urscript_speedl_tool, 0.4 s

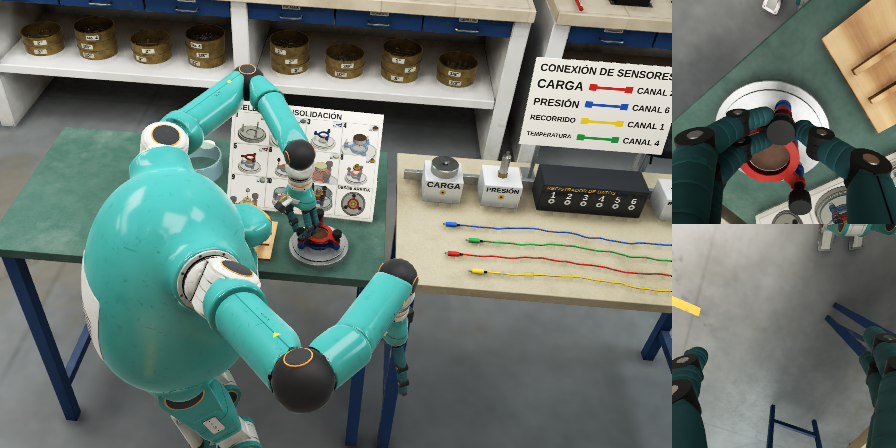R 144 1099 838, 0 100 0, -42 0 91, 126, tips 0 -75 146, 12 74 147, -12 74 147. L -43 1172 1300, 1 100 -3, -71 3 70, 16, tips 0 17 145, 12 -17 146, -12 -16 146. Base. Camera 1260, 3 66 75, 100 -4 0

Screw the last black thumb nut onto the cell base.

speedl(in_tool([0.000, 0.000, 0.000, 0.00, 0.00, 0.00]), a=5) # right
rq_move(0) # right
set_thumb([0.000, 0.000, 0.000]) # right
set_index([0.000, 0.000, 0.000]) # right
set_middle([0.000, 0.000, 0.000]) # right
speedl(in_tool([0.004, -0.003, 0.001, 0.02, -0.05, -1.68]), a=5) # left
rq_move(220) # left
set_thumb([0.000, 0.022, 0.006]) # left
set_index([0.000, -0.020, 0.006]) # left
set_middle([0.000, -0.015, 0.003]) # left
set_base([0.000, 0.000, 0.000])
